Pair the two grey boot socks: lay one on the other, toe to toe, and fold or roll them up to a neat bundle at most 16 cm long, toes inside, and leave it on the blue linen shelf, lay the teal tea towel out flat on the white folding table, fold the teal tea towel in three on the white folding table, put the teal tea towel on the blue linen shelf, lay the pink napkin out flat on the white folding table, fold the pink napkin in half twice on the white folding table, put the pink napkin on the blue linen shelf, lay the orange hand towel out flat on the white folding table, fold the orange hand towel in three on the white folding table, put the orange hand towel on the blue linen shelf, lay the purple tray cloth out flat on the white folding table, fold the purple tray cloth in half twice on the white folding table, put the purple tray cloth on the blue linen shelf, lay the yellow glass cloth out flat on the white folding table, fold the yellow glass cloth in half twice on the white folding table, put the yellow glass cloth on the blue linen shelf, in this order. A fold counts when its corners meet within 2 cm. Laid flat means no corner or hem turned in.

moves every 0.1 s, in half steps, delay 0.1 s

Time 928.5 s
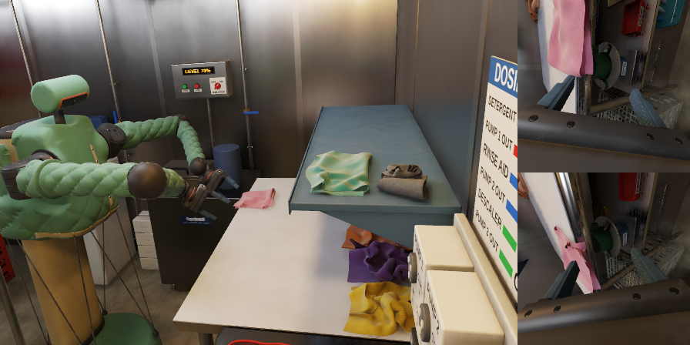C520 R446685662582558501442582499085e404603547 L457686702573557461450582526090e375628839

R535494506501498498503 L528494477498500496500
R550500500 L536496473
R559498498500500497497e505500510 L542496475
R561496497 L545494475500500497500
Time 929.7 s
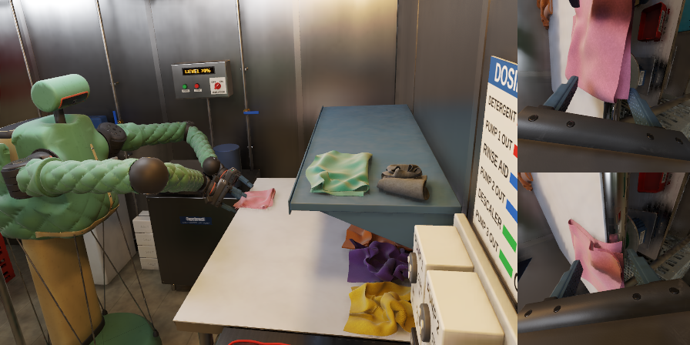C520 R468681663583556501444583498073e405600548 L474682692574553459453585525080e387636831

R494476500501500498493 L496476502501500498490
R494482500 L494482500
R496486499500500500490 L493486499500500500488
R494492498 L493492502
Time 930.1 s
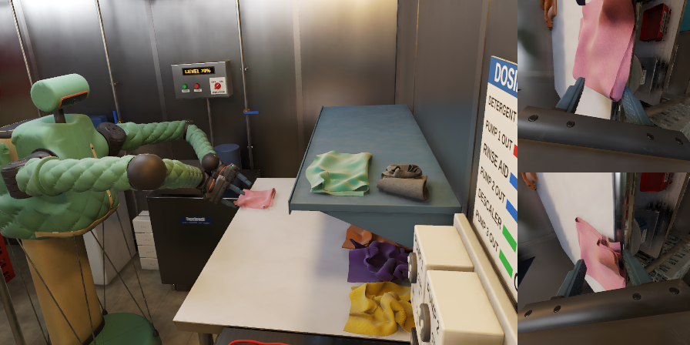C520 R467677664583556502444583499060e404597548 L473677693574553459453585525060e386634831

R491498498500500500484 L492498503500500500484
R490504499 L489504504
R490508499500500500484 L489508504500500500485
R487510500 L490510502
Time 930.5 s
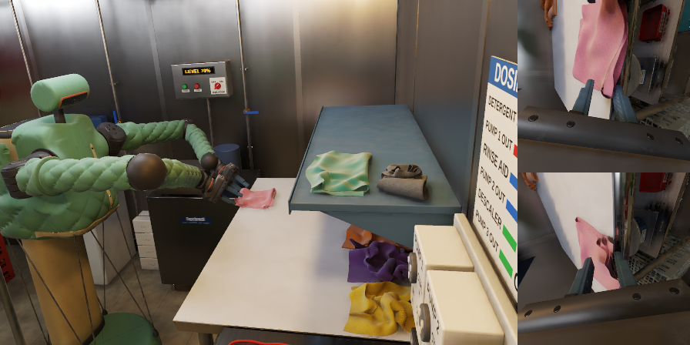C520 R466677663583556502444583499034e404597548 L472677694574553459453585525032e385634832

R487508500500500500490 L492510501500500500492
R487508500 L490508502
R488510498500500500495 L489506501500500500495
R490506497 L492504501
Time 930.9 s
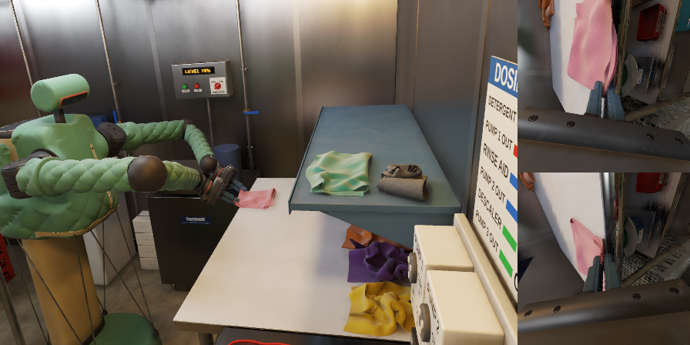C520 R464679664583556502444583499005e405599548 L470680694574553459453585525008e384634833

R491506498 L494502500
R494506498
hold
hold
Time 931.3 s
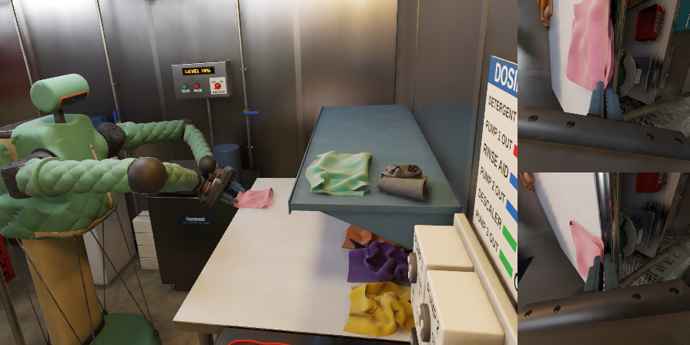C520 R463680664583555502445583499004e405600548 L469681695574553459453585525003e383634833

R497504497
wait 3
R497502497500500503515 L498496499501500498515
R498502496500500503512 L498492499501500498513
R501498496e502494507 L500490497
